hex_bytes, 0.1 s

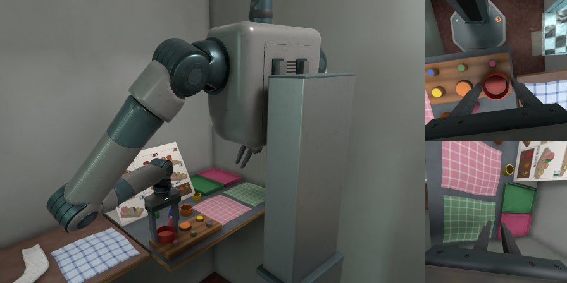R 134 490 1365, -31 90 31, -61 -44 66, 28. L -189 606 927, 0 100 0, -71 0 -71, 86. Base. Camera 658, 0 26 97, 100 2 0

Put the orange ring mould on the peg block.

800800800800800800C8C7FA7FE79E800800800536800800800
